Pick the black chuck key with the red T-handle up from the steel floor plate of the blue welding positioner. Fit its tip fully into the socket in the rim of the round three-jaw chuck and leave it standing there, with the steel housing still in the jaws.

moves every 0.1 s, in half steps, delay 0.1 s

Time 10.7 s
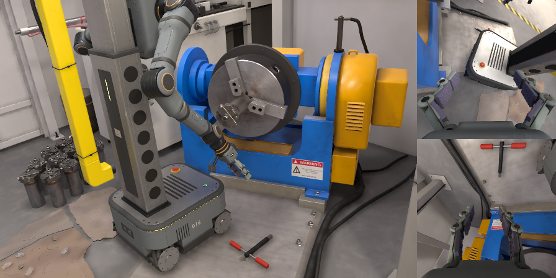C526 R514710588549587506443526578052e454599548 L421678716542565437451458424106e348588712

R498522501e463506506 L501518497e505520507
hold
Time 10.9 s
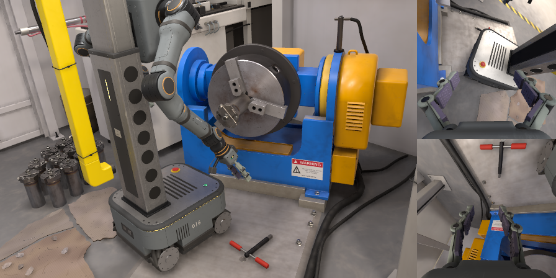C526 R514712588549587506443526578052e454603547 L421680716542565437451458424106e347591713

hold
R499510503
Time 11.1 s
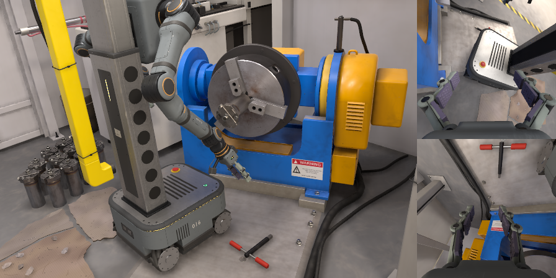C526 R514712588549587506443526578052e454603547 L421680716542565437451458424106e347591713

hold
hold
hold
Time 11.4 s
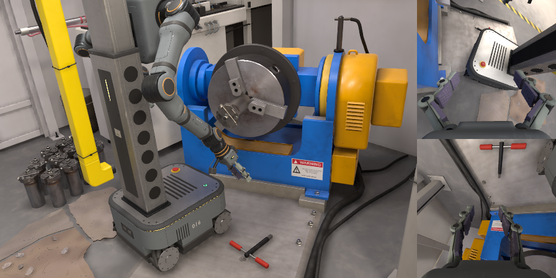C526 R514713588549587507443526578052e454603547 L421680716542565437451458424106e348591713

R498510501 L502506499
R498518501e462498509 L502512499e506518501
R498528501e462508509 L502522499e507526503
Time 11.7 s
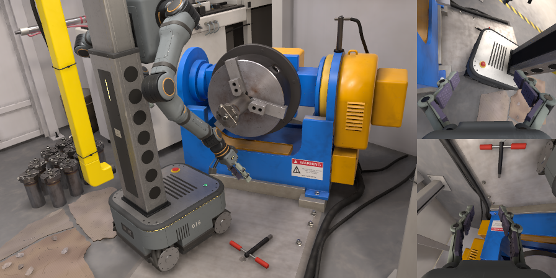C526 R514713588549587507443526578052e454603547 L421681716542565437451458424106e348592713

R499538503e464520508 L503532498e505536504
R499546503e464528508 L503540498e505546504
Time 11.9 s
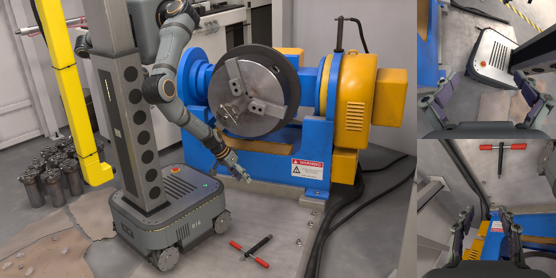C526 R514716588549587507443526578052e454606547 L421683716542565437451458424106e348594713

R498556501e465536510 L501550497e506558498
R498564501e463544513 L501560497e509570492
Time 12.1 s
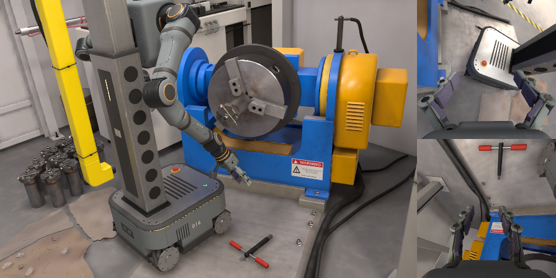C526 R514720588549587507443526578052e454610547 L421687716542565437451458424106e348598713

R498568501e464546515 L501564497e509574489
R498562504e465542510 L502558499e508568494
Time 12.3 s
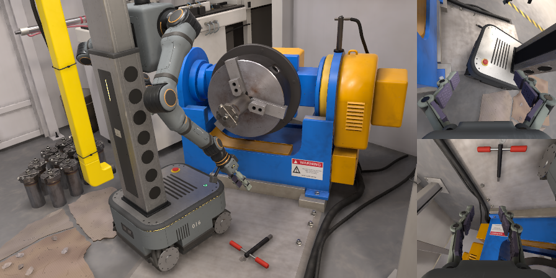C526 R514724588549587506443526578052e453613547 L421692716542565437451458424106e348601712

R498558504e466538507 L502552499e507558503
R499558503e467540506 L502552499e508560502
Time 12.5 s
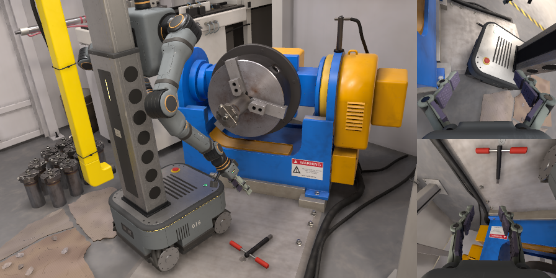C526 R514730588549587507443526578052e453620548 L421698716542565437451458424106e348609711

R498558501e469538504 L502552499e506558501
R499558503e469538504 L502552499e507560500
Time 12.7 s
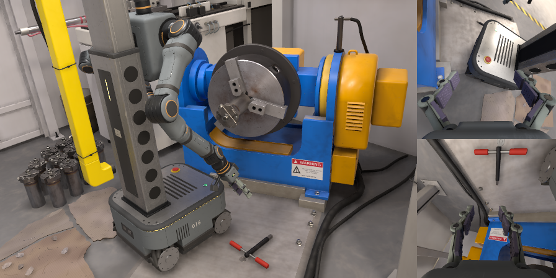C526 R514735588549587507443526578052e453625548 L421702716542565437451458424106e348613711

R499554503e468536503 L502550499e507556503
R499556503e469538504 L502552499e507560500
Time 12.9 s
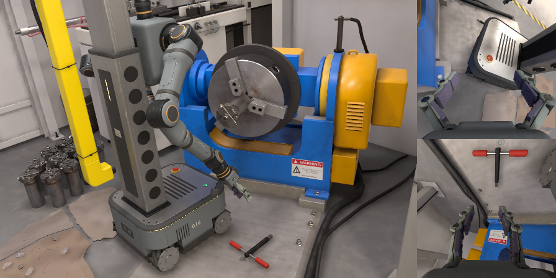C526 R514739588549587507443526578052e453629548 L421707716542565437451458424106e348618711

R498556501e471536503 L502550499e506558501
R498556501e471536503 L502550499e506556501
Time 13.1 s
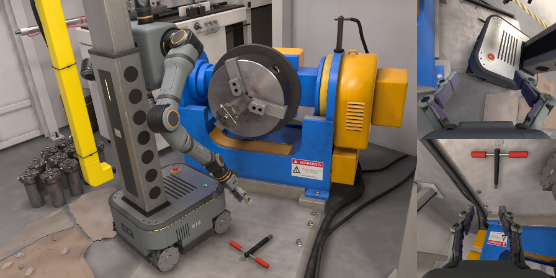C526 R514742588549587507443526578052e453631548 L421710716542565437451458424106e348620712

R499556503e471538503 L501552497e507560500
R499556503e472538502 L501552497e506560501
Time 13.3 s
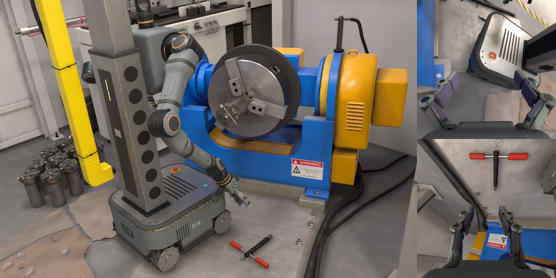C526 R514748588549587507443526578052e453638549 L421716716542565437451458424106e348626712

R499558503e472538502 L502552499e506562498
R498556501e474536501 L502550499e506558501
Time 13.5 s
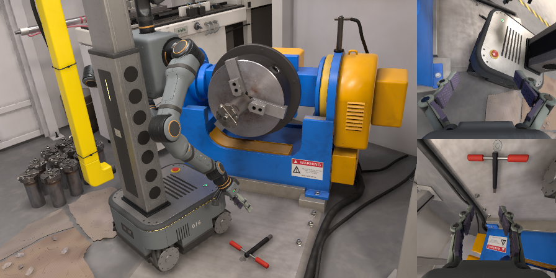C526 R514752588549587507443526578052e452643549 L421720716542565437451458424106e348631712

R498558501e474538501 L500552500e506560498
R498558501e474538501 L500552500e506562498
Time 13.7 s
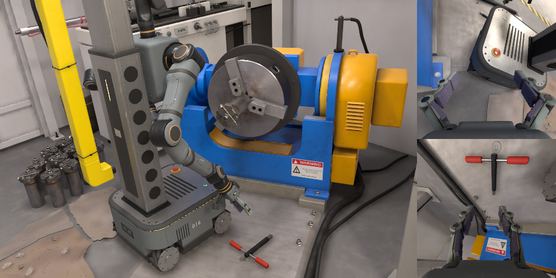C526 R514756588549587507443526578052e452645549 L421724716542565437451458424106e348633712

R501558502e475538503 L500552500e508564497
R501554502e476534500 L502548499e506558498
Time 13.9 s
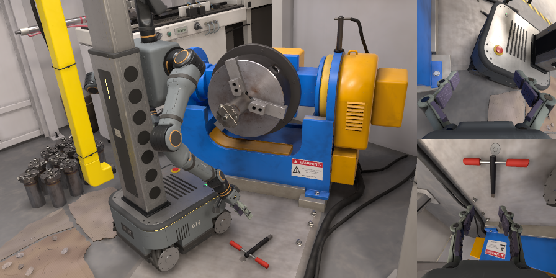C526 R514761588549587507443526578052e452649549 L421728716542565437451458424106e348638712

R501556502e476536500 L501550497e507560495
R498554501e476534500 L501550497e506560498
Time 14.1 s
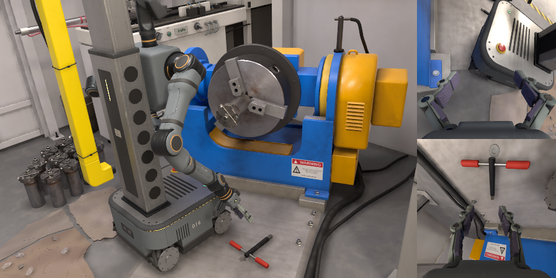C526 R514765588549587507443526578052e452654549 L421732716542565437451458424106e348642712

R498554501e476536500 L500550500e506562498
R498554501e477534499 L500550500e506560498
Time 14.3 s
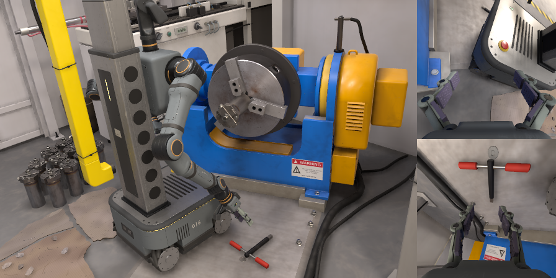C526 R514769588549587507443526578052e452658549 L421737716542565437451458424106e348646712

R498556501e477534499 L500550500e506560498
R499556503e479536498 L502550499e505560497
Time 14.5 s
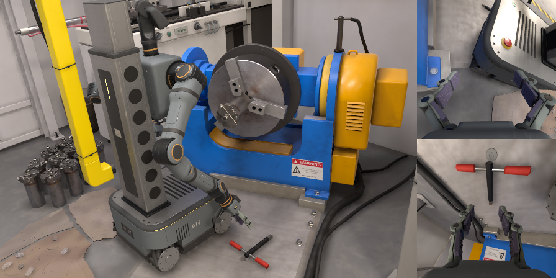C526 R514775588549587507443526578052e452665549 L421743716542565437451458424106e348653712

R499552503e479534495 L502546499e504556502
R501544502e479528490 L500538500e501546509
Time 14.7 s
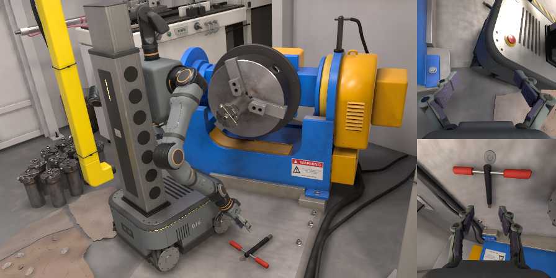C526 R514779588549587507443526578052e452669549 L421747716542565437451458424106e348657713

R500534500e480516492 L499528498500500500500e502536506
R500524500e481504494 L499518498e504528499
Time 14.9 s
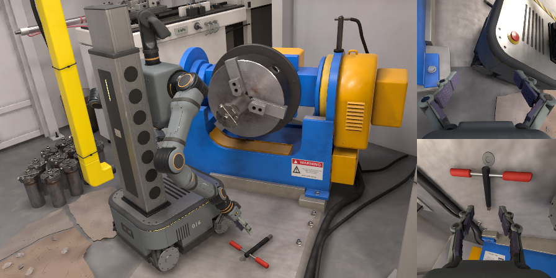C526 R514781588549587507443526578052e452671549 L421749716542565437451458424106e348658713

hold
hold
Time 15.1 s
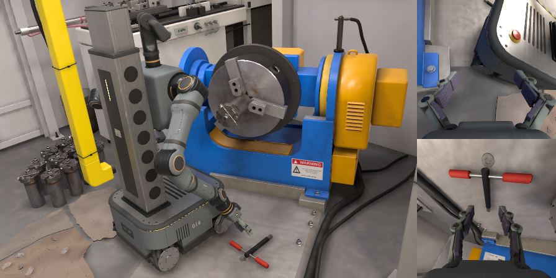C526 R514783588549587507443526578052e452674548 L421750716542565437450458424106e348660714

hold
R501520494505498507500 L500502500
R504532488507496514500
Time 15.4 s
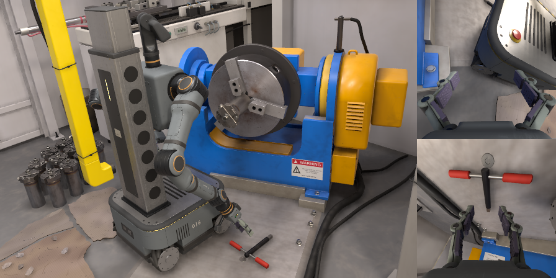C526 R514783588549587507443526578052e452674548 L421751716542565437450458424106e348660714

R511554480513492522500
R513570476515490529500
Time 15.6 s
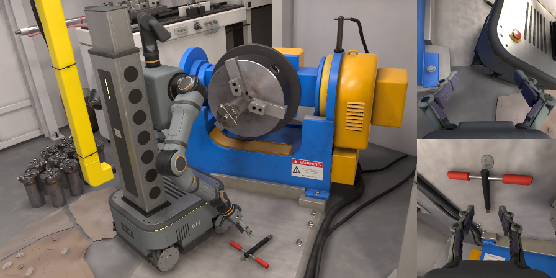C526 R515785587546588509442522578052e454674547 L421751716542565437450458424106e348660714

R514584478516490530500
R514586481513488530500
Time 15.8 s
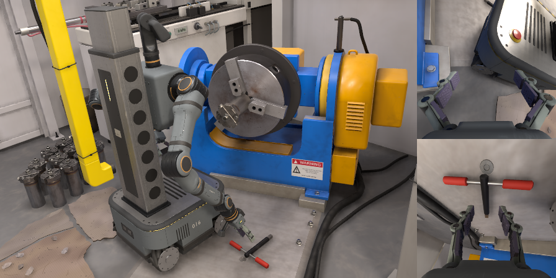C526 R516790585539591514438515577052e459676547 L421751716542565437450458424106e348660714

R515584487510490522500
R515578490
